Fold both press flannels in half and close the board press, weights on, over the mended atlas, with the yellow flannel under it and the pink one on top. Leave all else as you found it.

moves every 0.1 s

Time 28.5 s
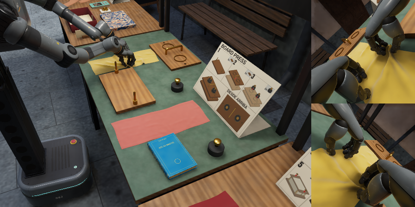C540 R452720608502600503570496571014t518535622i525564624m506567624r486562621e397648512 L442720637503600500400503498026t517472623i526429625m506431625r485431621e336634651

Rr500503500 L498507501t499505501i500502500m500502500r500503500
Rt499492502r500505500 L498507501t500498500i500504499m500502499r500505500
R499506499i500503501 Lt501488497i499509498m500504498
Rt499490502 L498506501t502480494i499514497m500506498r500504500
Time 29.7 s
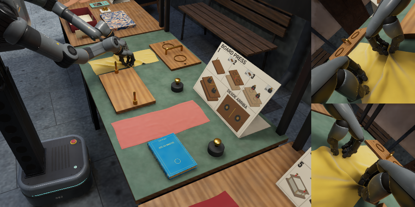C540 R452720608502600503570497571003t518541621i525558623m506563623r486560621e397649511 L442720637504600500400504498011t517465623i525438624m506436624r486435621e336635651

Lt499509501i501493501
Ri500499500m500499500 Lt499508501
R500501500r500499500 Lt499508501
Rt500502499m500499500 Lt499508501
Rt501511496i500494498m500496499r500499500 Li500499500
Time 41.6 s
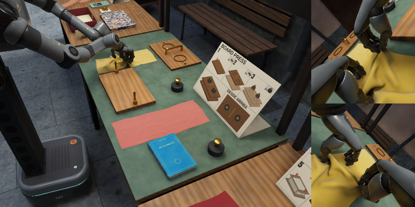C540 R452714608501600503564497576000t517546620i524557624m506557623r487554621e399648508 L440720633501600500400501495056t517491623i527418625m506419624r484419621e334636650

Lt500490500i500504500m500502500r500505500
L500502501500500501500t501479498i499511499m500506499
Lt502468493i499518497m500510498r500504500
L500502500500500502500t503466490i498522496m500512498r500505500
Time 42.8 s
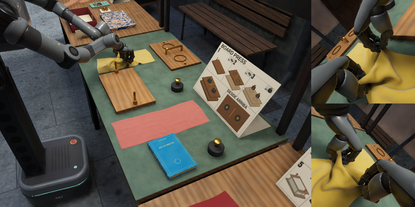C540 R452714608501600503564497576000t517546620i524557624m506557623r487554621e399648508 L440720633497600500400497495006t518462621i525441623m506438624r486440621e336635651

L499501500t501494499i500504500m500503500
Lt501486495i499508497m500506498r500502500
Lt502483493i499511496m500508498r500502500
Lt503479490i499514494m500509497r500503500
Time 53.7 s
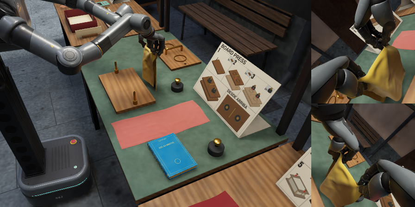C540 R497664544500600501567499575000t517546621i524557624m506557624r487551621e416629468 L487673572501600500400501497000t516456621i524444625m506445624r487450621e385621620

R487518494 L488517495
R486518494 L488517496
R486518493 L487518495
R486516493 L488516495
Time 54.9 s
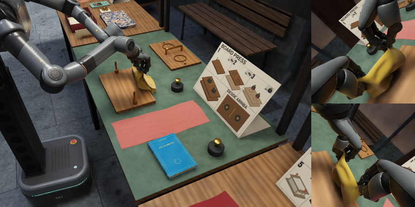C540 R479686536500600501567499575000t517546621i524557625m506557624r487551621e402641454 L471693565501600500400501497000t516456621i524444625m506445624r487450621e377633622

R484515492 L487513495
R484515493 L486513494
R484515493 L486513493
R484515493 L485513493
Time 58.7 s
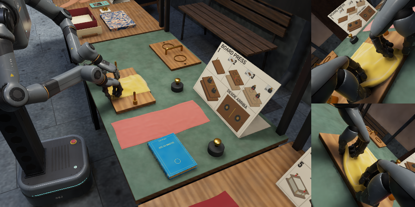C540 R441712519500600501567499575020t517529624i525565625m506565625r486565621e368647434 L436713550501600500400501497022t517471624i526431624m506435624r486435621e361648623

Li500500501
Li500503500
Rt500495500i500504500m500504500r500504500 Lt500506500i500499500m500495500r500495500
Rt500494500i501505500m500505500r500505500
Rm500505500
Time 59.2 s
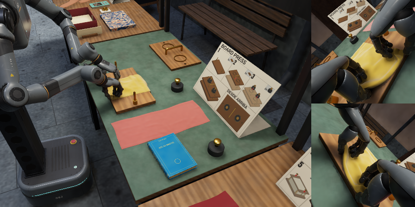C540 R441712519500600501567499575026t517525624i525568625m506568625r485569621e368647434 L436713550501600500400501497028t517475624i526431624m506431624r485431621e361648623

Lm500498500
Ri500501500
hold
Rt500496500i500504500m500504500r500504500 Lt500505500i500495500m500495500r500495500
Rt500495500i501505500m500505500r499506500 L500499500r499494500
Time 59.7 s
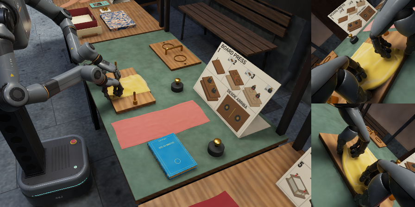C540 R441712519500600501567499575035t517521624i526572625m506573625r485572621e368647434 L436713550501600500400501497036t517479624i526427625m506427624r485427621e361648623

R500499500
Rr500502500 Li500498500m500498500r500498500
Ri500501500
hold
Rt500495500i500504500m500504500r500504500 Lt500505500i500495500m500496500r500496500
Rt500494500i501505500m500505500r500505500 Lt500506500m500495500r500495500
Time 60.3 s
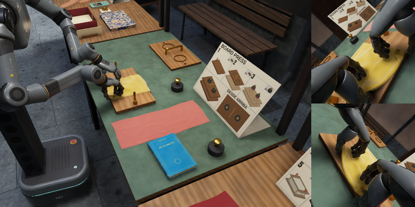C540 R441712519500600501567499575042t516517624i526576625m506576625r485576621e368647434 L436713550501600500400501497043t516483624i526424625m506423625r485423621e361648623

hold
Li500498500
Ri500501500r500501500
hold
Rt500496500i500505500m500505500r500505500 Lt500505500i500495500m500495500r500495500
Rt501495500i501506500m500506500r499506500 L500499500i501494500
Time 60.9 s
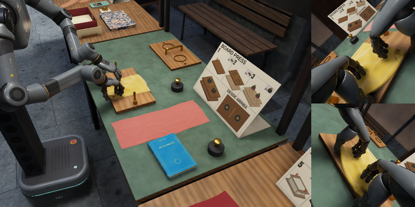C540 R441712519500600501567499575052t516512624i527581625m506581625r484581621e368647434 L436713550501600500400501497052t516488624i527419625m506419625r484419621e361648623

hold
Ri500502500r500502500 Li500498500m500498500r500498500
Rt500499500
hold
Rt500494500i500505500m500505500r500505500 Lt501506500i500495500m500494500r500495500
Rt500495500 L500499500
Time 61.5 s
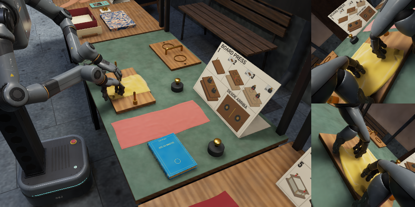C540 R441712519500600501567499575064t517506624i527587625m506587625r484587621e368647434 L436713550501600500400501497064t516493624i527413625m506413625r484413621e361648623

R500499500
Lr500498500
hold
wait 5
R500500500499500500500 L500500500500500501500
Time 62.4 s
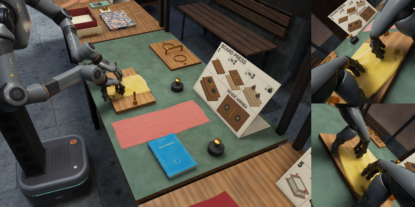C540 R441712519500600501567499575072t517503624i528591625m506591625r483591621e368647434 L436712550501600500400501497073t517498624i528409625m506408625r483409621e361648623

R500501501497500502500 L500501500500500504500
R500502501496500504500 L501502500500500506500
R501502501496500504500 L501502500500500506500
R501502500497500503500 L500502500500500504500
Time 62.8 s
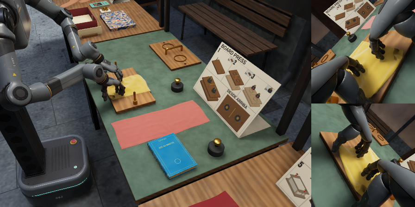C540 R441713519496600497566505575072t517503624i528591625m506591625r483591621e371647435 L436713549495600500400495497073t517498624i528409625m506408624r483409621e363647622

R500501500
R499502500 L500502501
L500501501500500501500
R500501500 Lm500501501
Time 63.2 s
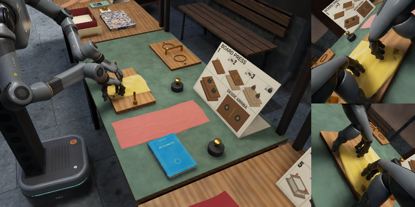C540 R441713519495600495566507574072t517503624i528591625m506591625r483591621e372647435 L436713549493600500400493497073t517498624i528409625m506408624r483409621e363647622

hold
L499502501
R499501499m500501500 L498502500
R498501499 L496501499
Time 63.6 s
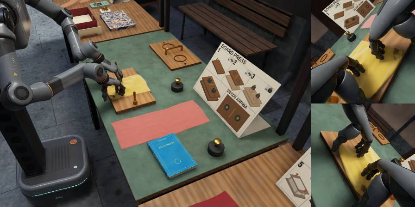C540 R440713519495600495566507574073t517502624i528591625m506592625r483591621e372647435 L436713549493600500400493497073t517498624i528409625m506408625r483409621e363647622

R497501499 L495501498
R496501499 L494501498m500501500
R496501498m500499500 L493501497
R496500498 L493501497
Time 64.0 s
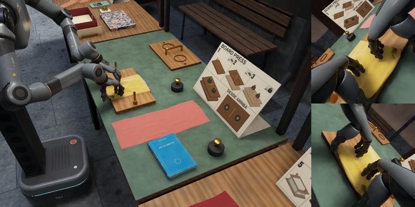C540 R439713518495600495566507574073t517502624i528591625m506593624r483591621e371647434 L434713548493600500400493497073t517498624i528409625m506409625r483409621e362648622

R496500498 L493501497
R496500498 L493500497
R496500498m500499500 L493500497
R496501499 L494500497
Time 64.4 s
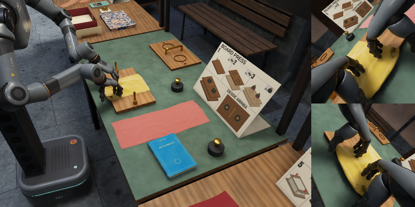C540 R437713517495600495566507574073t517502624i528591625m506592624r483591621e369646433 L431712547493600500400493497073t517498624i528409625m506409625r483409621e361649622

R497500499 L494500498
R497500499m500499500 L495500498
R498500499 L496501498m500500499
R499501499
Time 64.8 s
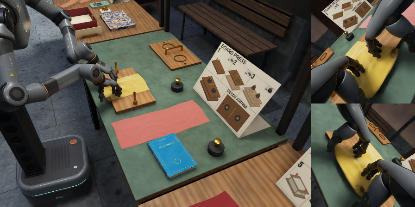C540 R436713517495600495566507574072t517502624i528591625m506592624r483591621e369646433 L429713546493600500400493497073t517498624i528409625m506409625r483409621e360649622

hold
L499500500
R499500500m500499501
L500500500m500500501
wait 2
R500501500
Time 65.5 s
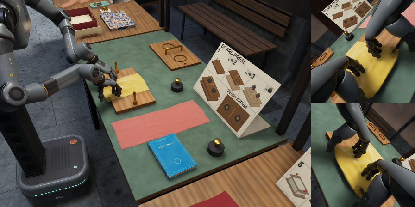C540 R436713517495600495566507574072t517502624i528591625m506591625r483591621e368646433 L428712546493600500400493497073t517498624i528409625m506409625r483409621e360649622

Rt500499500i500501500m500501500r500501500 L500500500i500499500m500499500r500499500
R500499500 L500498500
R500496500t500497500i500503500m500503500r500503500 L500495500t500503500i500497500m500496500r500497500
R500491500m500504500 L501491500m500497500
R502487501t500496500i500504500m500504500r500504500 L502488501t500504500i500496500m500496500r500496500
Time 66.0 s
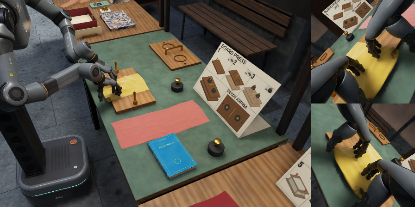C540 R436712517495600495566507574076t517500624i528593625m506593625r483593621e369646432 L428711546492600500400492497077t517500624i528407625m506406625r483407621e360649623

R507486503499501501500t500495500i500505500m500506500r500505500 L505486503500500501500t500505500i500495500m500495500r500495500
R513488506499502501500m500504500 L509487505500499502500m500496500
R520491509498502502500t500495500i500505500m500505500r500505500 L515491508500498502500t500505500i500495500m500495500r500495500
R524495511498503502500r500504500 L518495510500498502500
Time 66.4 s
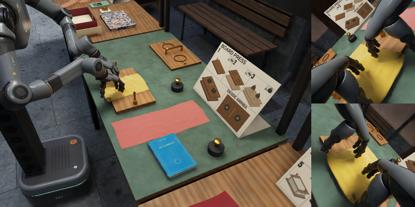C540 R441706519493600493568510573088t517494624i528599625m506599625r483599621e374646434 L432705548491600500401491496089t517506624i528401625m506401625r483401621e362647623

R526496512498503502500t500497499i500503500m500504499r500504500 L519497510499499503500t500503499i500497500m500496500r500496500
R525497511499502501500t500497499i500503499m500504499r500504500 L519498509499499502500t500503499i500497500m500496500r500496500e510492500
R525497511499502501500i500502500m500503500 L519498509500499501500
R524499511t500497499i500502499m500502500r500502500 L519499510500499501500i500498500m500498500
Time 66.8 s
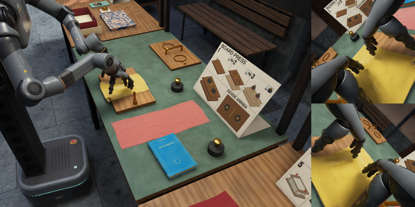C540 R451705523490599492570513570096t516491623i529603624m506603624r482603621e384648442 L439705552488599499401487494096t517509623i529396624m506397625r482396621e366644623

R524500511r500501500 L519499510t500502500m500499500r500499500
R524501511i500501500m500501500r500501500 L520500511t500502499i500498499m500498499r500498500
R524501511t500498500i500502500m500502500r500502500 L521501512m500498500
R524502511t501500500i500500501m500501500r500500499 L522502512t500501500i500498500m500498500
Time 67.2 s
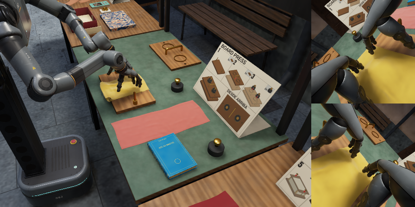C540 R463705528489599491570514570096t516488622i529606624m506605625r482606621e391648450 L449705557487599499401487494096t517512622i529395624m506394624r482394621e369642622

R522504510t501499500i500501500m500502500r500501500 L520504511
R519504508m500501500 L518503509
R515503507 L515503507
R511502506 L511502506
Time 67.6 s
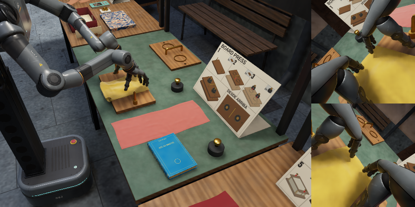C540 R471707532489599491570514570096t517488622i529606623m506607625r482607621e397648456 L457706561486599499401486494096t516513622i529396624m506393625r482394621e372641620

R507501504 L507502504
R504501501 L504501502
hold
hold
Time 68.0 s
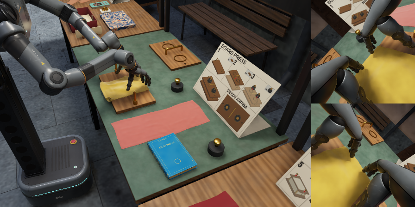C540 R473707533490599491570513570096t517487622i529606623m506607625r482607621e398647458 L459707562487599499401487494096t516513622i529396624m506393625r482394621e372640619

R500500500 L500501500
R500501500 L500502501
R500503500 L501504501
R500504500 L502505501
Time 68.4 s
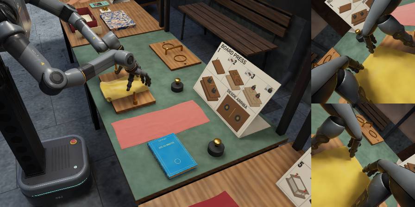C540 R473708533490599491571513570096t517487622i529606623m506607625r482607621e398648459 L460708563487599499401487493096t516513622i529396624m506393625r482394621e372641619

R500506501 L502507501e503498498
R500507501 L502507501
R500506500 L502507502
R500505500 L502506501
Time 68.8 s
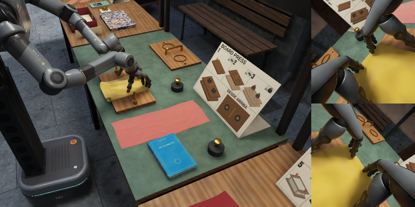C540 R473710533490599491570513570096t517487622i529606623m506607625r482607621e398648459 L461711563487599499401487494096t516513622i529396624m506393625r482394621e373640618

R500503500 L501504501
R500502500 L501502500
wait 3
R500501500
hold
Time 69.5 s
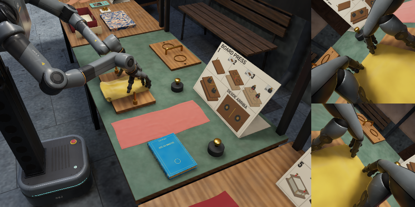C540 R473711534490599492571513570096t517487622i529606623m506607625r482607621e398648460 L461712563487599499401487493096t516513622i529396624m506393625r482394621e373641617

R500502499 L499501500
hold
L500502500
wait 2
L500501500
R500502499 L499501500
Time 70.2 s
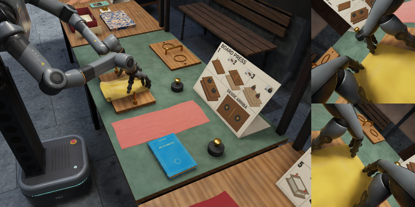C540 R473712533490599492570513570096t517487622i529606623m506607624r482607621e398649460 L461712563487599499401487493096t516513622i529396624m506393624r482394621e373641617

R498502499 L498501500
R497501498499501501500 L497501499
R496501498 L496501498
R495501498 L495501498m500502500
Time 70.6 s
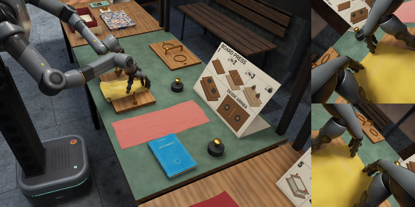C540 R472712533490599491571513569096t517487622i529606623m506608624r482607621e397649459 L460712562487599499401487493096t516513622i529396624m506391624r482394621e372641618

R494501497m500498501 L495501498m500503500
R494501497 L495501498m500503501
R494501497 L494500497
R494501498m500497501 L494500497
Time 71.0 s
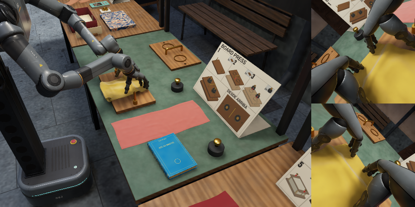C540 R470711532490599491571513569096t517487622i529606623m506608625r482607621e395649457 L457712561487599499401487494096t516513622i529396624m506393624r482394621e371642619

R494501497 L495501498m500502501
R494501497 L495501498
R494501497 L494501497
R494501497 L494501497
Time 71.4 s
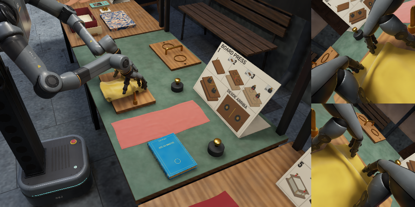C540 R468711531490599491571513569096t517487622i529606623m506607625r482607621e394649455 L455712560487599499401487493096t516513622i529396624m506393625r482394621e370643619

R494501497m500498500 L494501498m500502500
R495501498 L495501498
R495501498m500498500 L495501498
R495501498 L495500498
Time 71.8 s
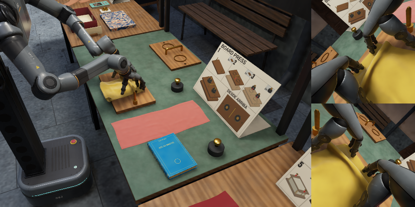C540 R465711530490599491571513569096t517487622i529606623m506606625r482607621e392650454 L453712559487599499401487494096t516513622i529396624m506394625r482394621e369643620

R495500498 L495500498
R496500498 L497501499
R498501498 L498501499
R499501499
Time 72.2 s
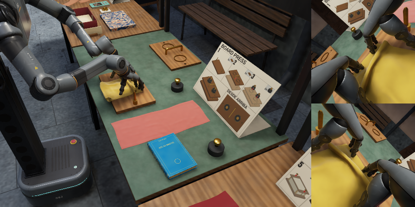C540 R464711529490599491571513569096t517487622i529606623m506606625r482607621e391650452 L452712559487599499401487494096t516513622i529396624m506394625r482394621e369644620

Lm500501500
Rm500499501
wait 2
R500499500 L500500500m500500501
R501496500m500499500 L500499500
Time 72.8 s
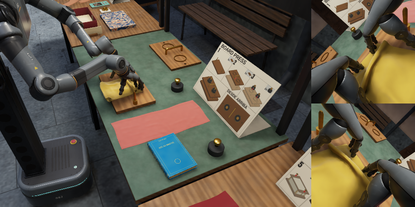C540 R463711529490599491571514569096t517487622i529606623m506606625r482607621e391650452 L451712559487599499401487494096t516513622i529396624m506393625r482394621e368644620

R502491501m500500499 L500497501
R502486501 L501496501
R501481501 L502494500
R501477501m500501500 L502494500t500499500m500500499
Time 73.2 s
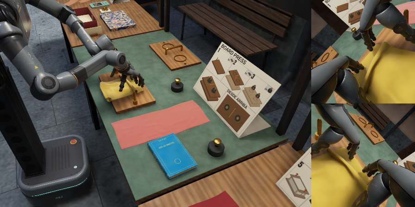C540 R464706529490599491571514569096t517487622i529606623m506606624r482607621e392648451 L452710559487599499401487493096t516513622i529396624m506394625r482394621e369643621

R501474499 L502494500500499500500
R501471496501500499500 L502495499501498500500t500498501i500501501m500502500r500502500
R502472492 L502496497501496499500t500498501m500503500r500503500
R503473487502501498500 L503497496500494498500t500494502i500502501r500502500
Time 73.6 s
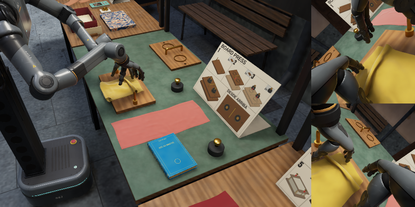C540 R465693527491599492571512569096t517487622i529606623m506607624r482607621e393645448 L453708558488599499401488489096t517511623i529397624m506396625r482396622e370643620

R503475485502502498500 L503498494500493498500t500495501i500504500m500504500r500504500
R503477482502502498500 L503498493501492498500t500493502i500503501m500501500r501506500
R504478480502502498500 L504498492501492497500t500484503i499509502m500504501r501506500
R505480478502502498500 L505499492501492497500t500496500i500504500m500504500r500502500
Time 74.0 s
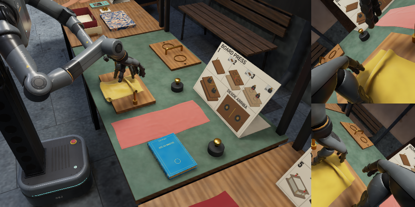C540 R467683519495600496574507567096t517487622i529606623m506607624r482607621e391641441 L455707555492600498403491477081t517499626i528404626m506399625r483402621e370644616

R504482477502504498500 L506501490501491498500t500498499i499508499m500510500r500504500
R502485475502505497500 L507501488501492497500t500498498i499506499m500511500r501506500
R500486473502506497500 L508501487501492497500t500494499i499507499m500511500r501511500
R498488473502507498500 L508502488501493497500t500495500i500502500m500501500r501507500
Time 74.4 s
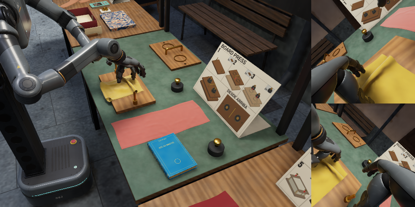C540 R468676508499600500579501561096t517487622i529606623m506607624r482607621e385638434 L458708550495600499406495465066t517495624i527412625m506412625r484410621e373646608

R498490472501507498500 L507502488501494497500t500501500m500501500r500500499
R498493471501507499500 L506502489501495498500t500497500i500504500m500505500r500502500
R498496471501506499500 L505503492501497498500t500498500i500504500m500505500r500504500
R498498471500506500500 L503504494i500504500m500505500
